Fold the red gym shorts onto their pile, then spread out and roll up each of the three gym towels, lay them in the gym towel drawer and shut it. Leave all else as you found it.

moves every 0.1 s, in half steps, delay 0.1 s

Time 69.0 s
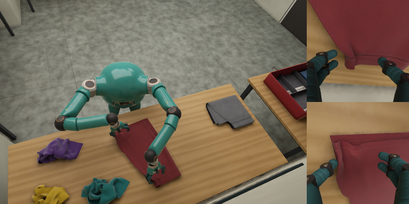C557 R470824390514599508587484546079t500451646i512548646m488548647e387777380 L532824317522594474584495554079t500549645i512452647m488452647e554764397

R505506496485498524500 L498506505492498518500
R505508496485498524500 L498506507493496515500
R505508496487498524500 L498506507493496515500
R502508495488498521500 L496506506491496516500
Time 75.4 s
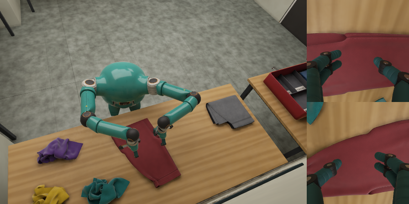C557 R493809352500600500456499590063t500460645i512540646m488540647e426765382 L535808373500600500544500410062t500539645i512461647m488460647e587761425

R508552505i500501500m500501500 L496552501500498500500i500499500m500499500
R504552501m500502500 L496550501
R502548499 L499548503
R501546502 L500546500
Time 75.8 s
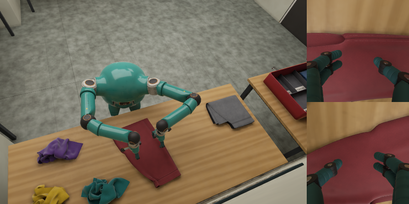C557 R495820353500600500455500589062t500460645i512540647m488539647e425771380 L534819373500600500545500411063t500540645i512461647m488461647e588764424

R501542502 L500542500
R500524500 L500526500
R500508500
R500500500 L500500500
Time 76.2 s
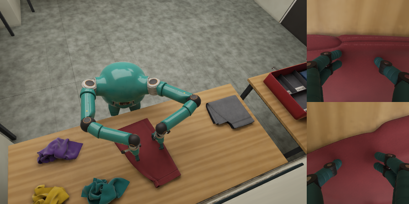C557 R495828353500600500455500589063t500459645i512540647m488539647e424776379 L534828373500600500545500411063t500541645i512461647m488460647e589767424

hold
hold
R500502500 L500504500
R500506500 L500506500
R500508500 L500508500
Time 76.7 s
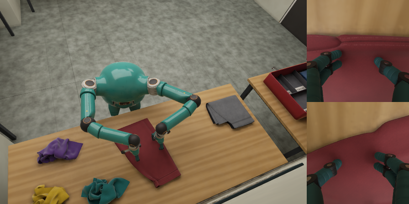C557 R495829353501600500455500589063t500459645i512540647m488539647e424776379 L534828373500600500545500411063t500541645i512461647m488460647e589767424

R500508500 L500508500
R500508500 L500508500
R500508500 L500506500
R500508500 L500506500
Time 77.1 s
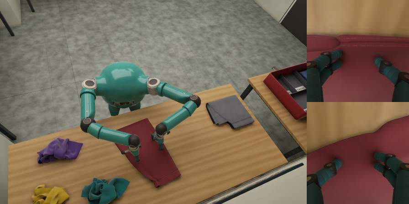C557 R495830353501600500455500589063t500459645i512540647m488539647e424777379 L534830373500600500545500411063t500541645i512461647m488460647e589768424

R500508500 L500508500
R500508500 L500508500
R500508500 L500508500i500499500
R500510500 L500508500
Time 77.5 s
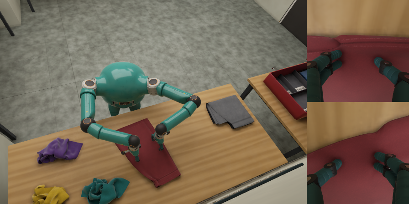C557 R495832353501600500455500589063t500459645i512540646m488539646e424778379 L534831373500600500545500411063t500541645i512461646m488460646e589768423

Rm500501500 L500508500
hold
Ri500500501
Li500498500
hold
R500508500500500500500t500504500i500496500m500496500 Lt500496500i500504500m500504500
Rt500505500i500495500m500495500 Lt500495500m500505500
Li500505500
Rt500505500i500495500m500495500 Lt500495500i500505500m500505500
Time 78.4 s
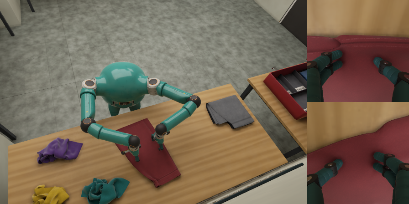C557 R494832353500600501455499589059t500462645i512538646m488537646e424778379 L534831373499600500545500411060t500540645i512462646m488462646e589768423

R501508497t500505500i500495500 Lt500495500m500505500
Rt500505500m500495500 Lt500495500i500505500
Rt500505500i500495500 Lt500495500m500505501
Rt500505500m500495500 Lt500495500i500504501
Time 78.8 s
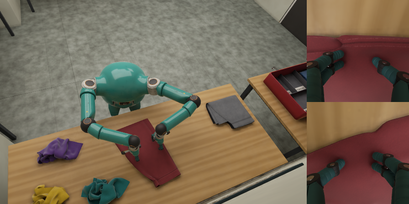C557 R495832353500600501455499589052t500466645i512536646m488535646e424778379 L534831373499600500545500411055t500537646i512466646m488465646e589768423

Rt500505500 Lt500495500i500504501m500505501
Rt500505500i500500501m500495500 Lt500495500i500504501m500505500
R501510497t500505500 Lt500495500i500505500m500506500
Rt500505500 L502508499t500494500i500506500
Rt500505500m500501500 Lm500506500
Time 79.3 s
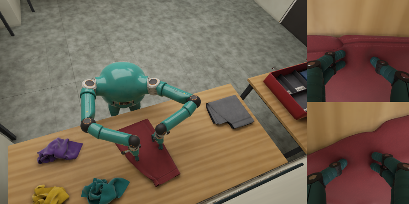C557 R495832353500600501455499589046t500471646i512535646m488532646e424778379 L534831373499600500545500411048t500533646i512468647m488468647e589768423

R499508498t500505500 Lt500494500i500506500m500506500
Rt500506500 Lt500494500i500506500m500506500
Lt500494500i500506500m500506500
Rt500506499 Lt500494500i500506500m500506500
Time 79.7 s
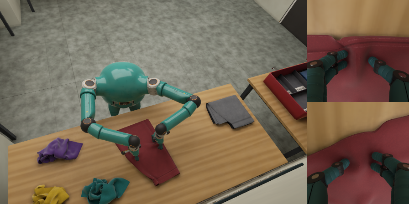C557 R495832353500600501455499589042t500475646i512535647m488533646e424778379 L534831373499600500545500411039t500529646i512473647m488472647e589768423

Rt500506499 L502508499t500493500i500506500m500506500
Rt500506499 Lt500493499i500506499m500506499
Rt500505500 Lt500493499i500506499m500506499
Rt500505500 L502508499t500493499i500506499m500506499
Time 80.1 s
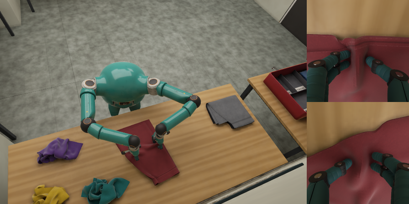C557 R495832353500600501455500589036t500481645i512535647m488533646e424778379 L534831373499600500545500411029t500524646i512478647m488477647e589768423

Rt500505500 Li500505500m500505500
Rt500505500 Lt500494499i500504500m500505500
Rt500505500 Lt500494500i500504500m500505500
Rt500505500 Li500505500m500506500
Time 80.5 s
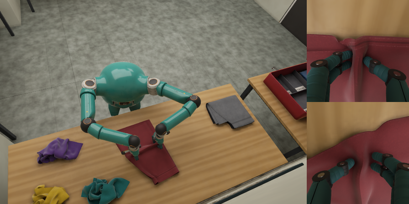C557 R495832353500600501455500589032t500485646i512535647m488533646e424778379 L534831373499600499545500411021t500519646i512482647m488480647e589768423

Rt500506500 Lt500494500i500505500
Rt500506499 Lt500499499i500506499m500506499
Rt500507499 Li500507499m500507499
Rt500507499 Li500502499m500507499
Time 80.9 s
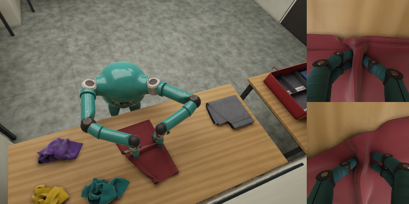C557 R495832353500600501455500589027t500490646i512535647m488533646e424778379 L534831373499600500545500411016t500516646i512484647m488483647e589768423

hold
Rt500506500 Lt500496499i500504499m500504499
Rt500504498i500497500m500497500 Lt500485494i500512496m500512495
Rt500514492i500487498m500488498 Lt500475488i500520492m500520491
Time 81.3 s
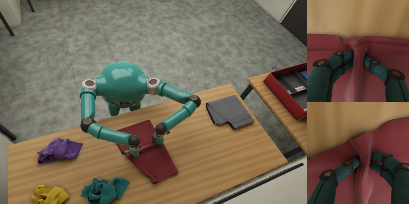C557 R495832353500600501455500589022t500495646i512535647m488533646e424778379 L534831373499600500545500411016t500518646i512485647m488485647e589768423

Rt500523485i500478495m500479495 Lt500472484i500524489m500523489
R499506498t500524483i500475494m500477494 Lt500476486
Rt500519487m500481494 Lt500478488
R499506498i500481495m500481495 Lm500519491
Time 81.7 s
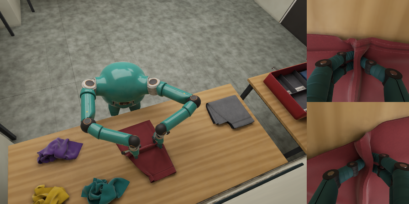C557 R495832353500600501455499589004t500505641i512527645m488526645e424778379 L534831373499600500545500411002t500509642i512490645m488490645e589768423

hold
hold
Rt500519487
Rm500481494 L502506499
hold
Rt500520487
hold
hold
Rt500520486i500481494m500480494
R499508498
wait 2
R499488498 L501486497
R499466498 L501464497
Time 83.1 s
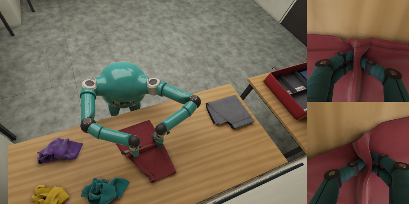C557 R495832353500600501455499589003t500505642i512526645m488525645e424778379 L534831373500600500545500411002t500509643i512490645m488490645e589768423

R499454498498500501500 L501452497
R500450500 L502450499
R501446502496498499500 L500448500499500498500
R500444500495498498500 L500446500497500497500
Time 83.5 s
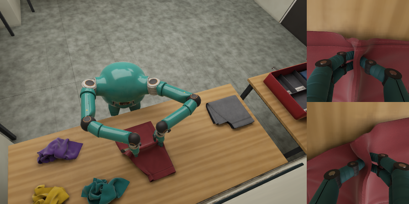C557 R495822353500600500455500589003t500505642i512526645m488525645e425774379 L534821373500600500545500411002t500509643i512490645m488490645e589766424

R498444501493500498500e495466508 L500446500494500496500
R500444500493502498500i500480494e495466510 L500444500492500496500m500519491
R500444500494500496500e499464509 L500444500492500496500
R500446500494500496500e499468509 L501446502494500496500
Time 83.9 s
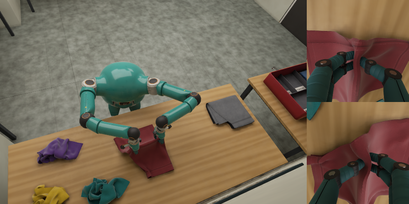C557 R495810353502600495455506589003t500505642i512525645m488525645e425767381 L534809373502600495545495411002t500509643i512490645m488490645e588762425

R498446501492500496500 L501446502494500496500e491474505
R500444500493500498500 L500444500494500496500
R500444500495500498500 L500444500494500496500
R498446501494500496500 L500446500492500496500
